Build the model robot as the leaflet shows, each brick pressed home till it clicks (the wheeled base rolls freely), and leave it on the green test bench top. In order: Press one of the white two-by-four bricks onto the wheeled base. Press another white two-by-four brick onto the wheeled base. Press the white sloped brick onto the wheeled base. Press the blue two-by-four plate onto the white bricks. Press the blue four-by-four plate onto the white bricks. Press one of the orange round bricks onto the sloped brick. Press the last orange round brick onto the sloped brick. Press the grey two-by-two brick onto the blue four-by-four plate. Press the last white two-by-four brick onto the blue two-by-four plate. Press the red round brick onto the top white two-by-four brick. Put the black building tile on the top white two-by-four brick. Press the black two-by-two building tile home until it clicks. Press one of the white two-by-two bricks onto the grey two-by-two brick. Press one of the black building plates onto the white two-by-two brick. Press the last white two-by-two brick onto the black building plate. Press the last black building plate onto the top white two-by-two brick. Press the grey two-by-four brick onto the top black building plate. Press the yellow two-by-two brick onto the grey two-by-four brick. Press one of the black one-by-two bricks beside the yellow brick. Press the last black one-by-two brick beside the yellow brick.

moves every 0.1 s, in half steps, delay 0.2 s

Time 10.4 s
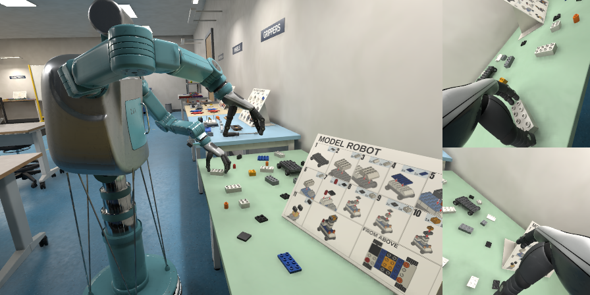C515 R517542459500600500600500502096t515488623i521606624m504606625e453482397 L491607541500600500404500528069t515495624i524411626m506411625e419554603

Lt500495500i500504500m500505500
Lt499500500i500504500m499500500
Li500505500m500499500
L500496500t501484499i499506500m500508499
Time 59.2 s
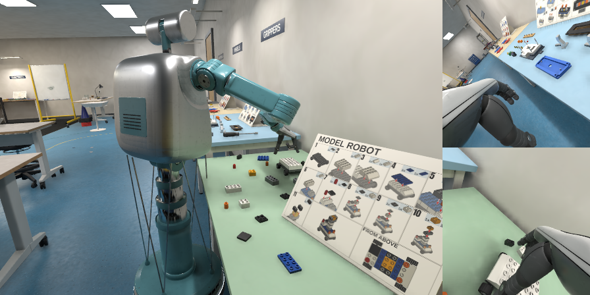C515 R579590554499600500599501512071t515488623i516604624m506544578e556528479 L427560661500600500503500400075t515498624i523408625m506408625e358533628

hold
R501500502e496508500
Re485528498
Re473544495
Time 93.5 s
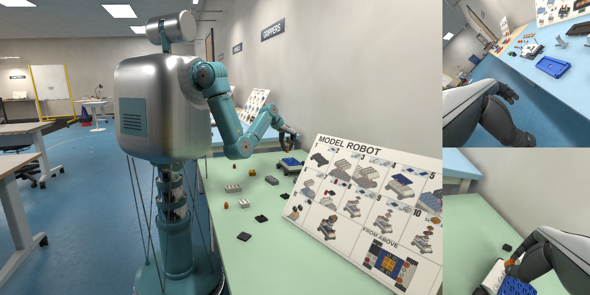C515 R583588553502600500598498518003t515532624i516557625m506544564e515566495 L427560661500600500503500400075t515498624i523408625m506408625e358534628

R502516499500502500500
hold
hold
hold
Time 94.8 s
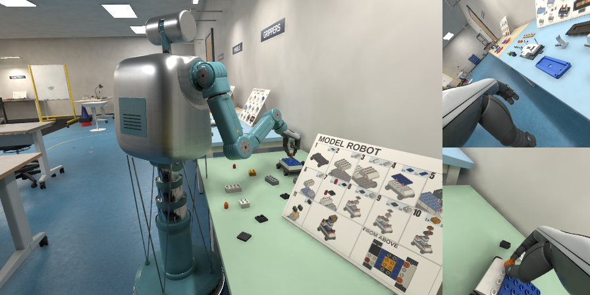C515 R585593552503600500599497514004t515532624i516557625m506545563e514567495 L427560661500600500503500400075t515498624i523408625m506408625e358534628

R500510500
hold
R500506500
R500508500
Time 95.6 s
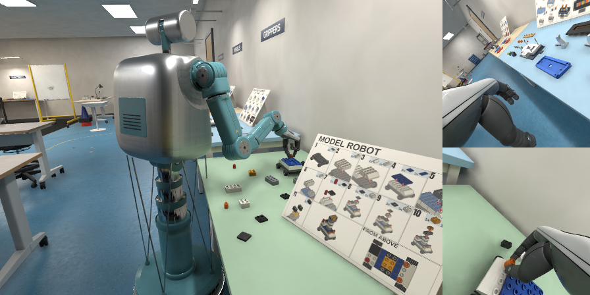C515 R585594552503600500599496514004t515532624i516557625m506545563e513567495 L427560661500600500503500400075t515498624i523408625m506408625e358534628

hold
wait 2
R500502500t501508498i502492497
R500504500t500499500i500499500
Ri500501500
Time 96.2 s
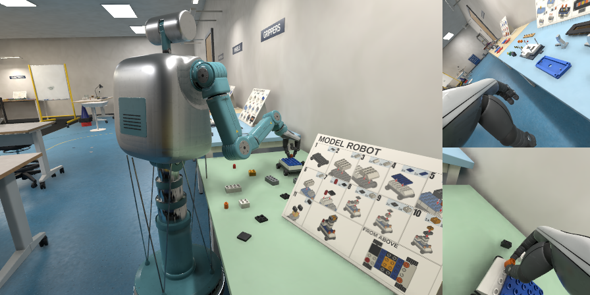C515 R585594552503600500599497514004t515532624i516557625m506545563e513567495 L427560661500600500503500400075t515498624i523408625m506408625e358534628

Rt500499500i499501500
Rt500498500i499502500
R499498498t500497500i500502500
R499482498t500492500i499510499m500498503
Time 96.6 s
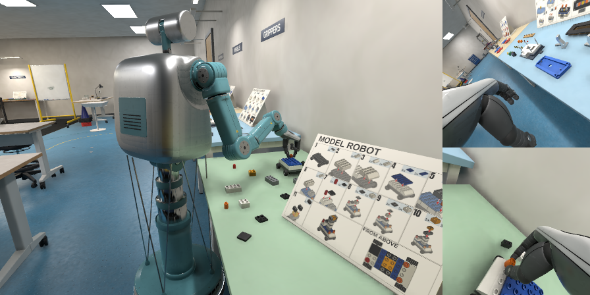C515 R585594552503600500599497514006t515530624i516559626m506545563e513567495 L427560661500600500503500400075t515498624i523408625m506408625e358534628

R499464498t500494500m500498504
R490460499t500498500i499506500m500499507
R476468496t500502500i500501500
R451480490499500503500
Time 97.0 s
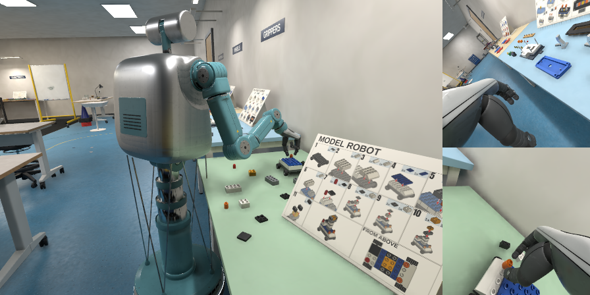C515 R584590552503600500599497514016t515524624i515568625m507543566e514567495 L427560661500600500503500400075t515498624i523408625m506408625e358534628

R428488486m500500502
R412494484499500503500m500500502
R407498483m500500502e443506465
R416502482499500503500m500500502e463498452
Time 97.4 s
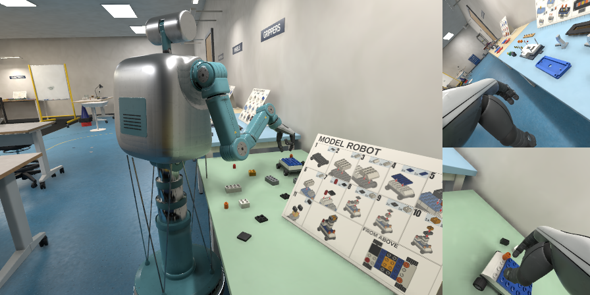C515 R572585549502600500599498514014t515526624i515568625m507543571e506568491 L427560661500600500503500400075t515498624i523408625m506408625e358534628

R429504485e474494455
R451508490499500503500m500501502e478496472
R468508494
R483506496
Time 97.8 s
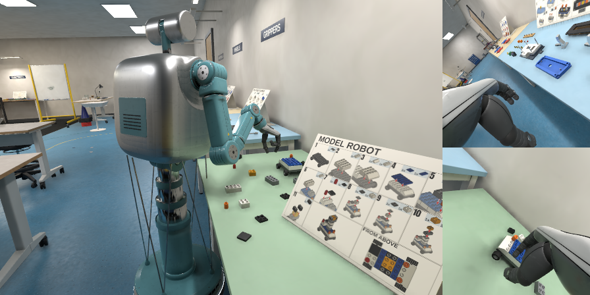C515 R554586546501600500599499514014t515526624i515568625m507543573e498568483 L427560661500600500503500400075t515498624i523408625m506408625e358534628

hold
hold
hold
Li500499500m500501500
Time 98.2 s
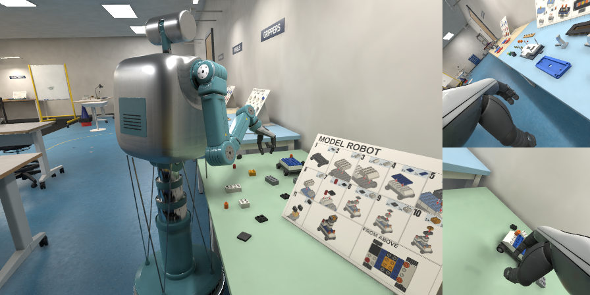C515 R552587545500600500599500514014t515526624i515568625m507544574e497568482 L427560661500600500503500400075t515498624i523408625m506408625e358534628

Lt500503501i498496501m499512499
Lt500508500i495491500m499537481
Lt500512499i493489499m500543462
Lt500510498i494491498m501531458
hold
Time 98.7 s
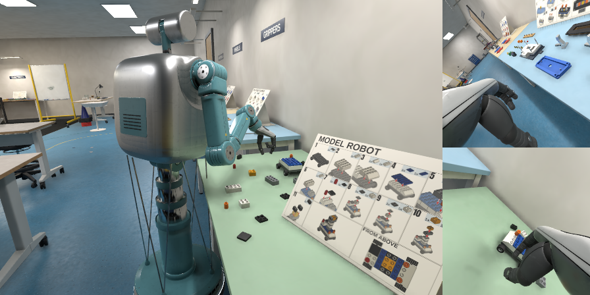C515 R552587545500600500599500514014t515526624i515568625m507544574e497568482 L427560661500600500503500400069t515506624i519399625m505445605e358534628

hold
Lm500501494
Lm500500495
hold
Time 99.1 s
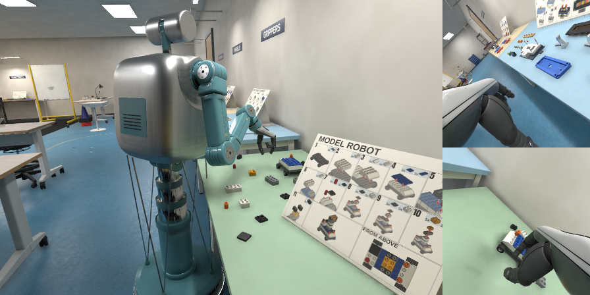C515 R552587545500600500599500514014t515526624i515568625m507544574e497568482 L427560661500600500503500400072t515512623i515394624m506456578e358534628

hold
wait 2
B499499497
B498497491
R500500500 B496495483
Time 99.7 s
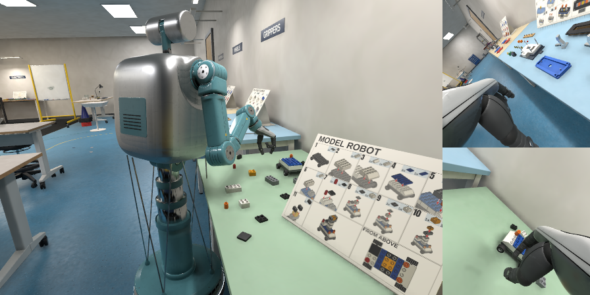C515 R552587544500600500599500514014t515526624i515568625m507544574e497568481 L428560660500600500502500400072t515512623i515394624m506456574e359534628

B494493475
B492491468
B490489461
B488487453
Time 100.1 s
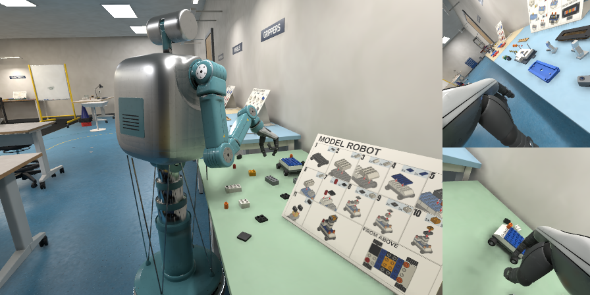C515 R554587532500600500600500507014t515526624i515568625m507544574e494568473 L438560657500600500495500400072t515512623i515394624m506456574e367534629

B486485447
B485484441
B484483436
B483481432
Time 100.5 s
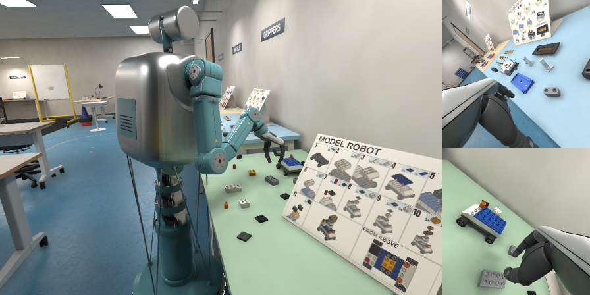C515 R555587504500600500600500490014t515526624i515568625m507544574e486568455 L461560646500600500479500402072t515512623i515394624m506456574e386534630

B481480428
B480480425
B480479423
R499500502500500500500 B479478421
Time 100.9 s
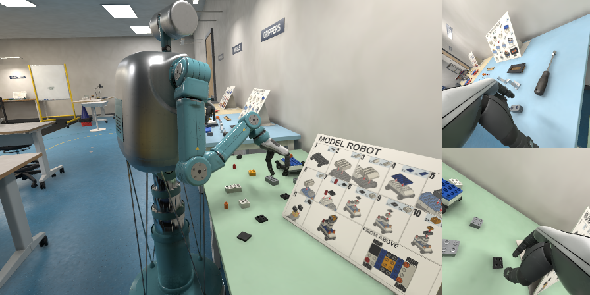C515 R548587465500600500595500468014t515526624i515568625m507544574e470568434 L488560625499600500458500409072t515512623i515394624m506456574e412534626

R500500500 B479478420
B479479420
B479479421
B480479422
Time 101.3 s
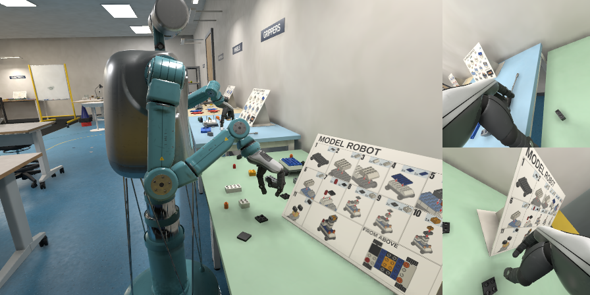C515 R531587426500600500584500446014t515526624i515568625m507544574e447568414 L513560594500600501437500423072t515512623i515394624m506456574e439534615

B481480425
B482481428
B482481432
B483482437
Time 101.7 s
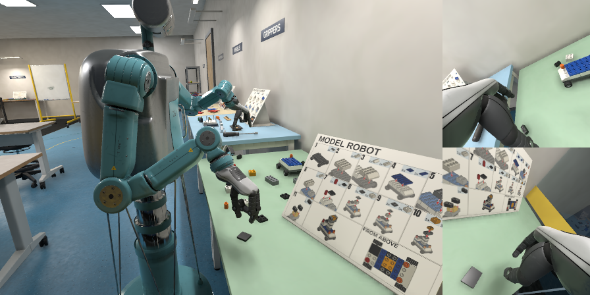C515 R506587393500600500569500428014t515526624i515568625m507544574e422568402 L528560562500600501420500440072t515512623i515394624m506456574e461534599

B485484442
B487486448
B489488454
B491489461
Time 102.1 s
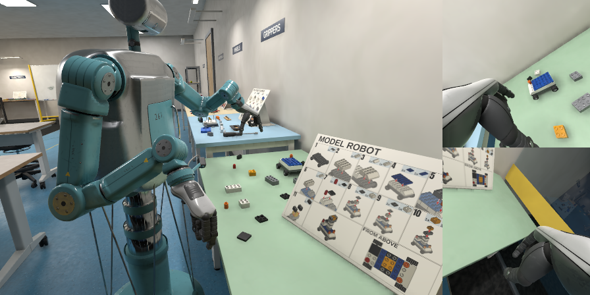C515 R481587372500600500554500416014t515526624i515568625m507544574e400568396 L534560534500600501410500456072t515512623i515394624m506456574e475534583

B492491468
B494493476
B496495484
B498497492
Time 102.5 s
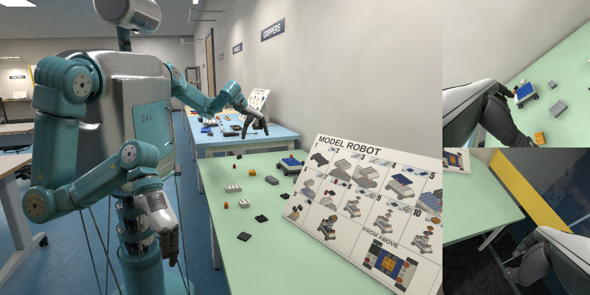C515 R465587362500600500545500411014t515526624i515568625m507544574e388568395 L535560517500600501406500466072t515512623i515394624m506456574e482534573

hold
hold
hold
hold
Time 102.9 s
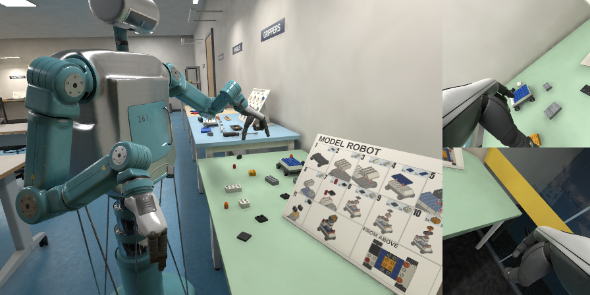C515 R464587362500600500544500410014t515526624i515568625m507544574e387568395 L535560516500600500406500466072t515512623i515394624m506456574e483534572

hold
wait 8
L493506487500506500500t500491502i500503501
L485512475500510500500t500485502i500508502
L476518463500516500500t500483501i500511501
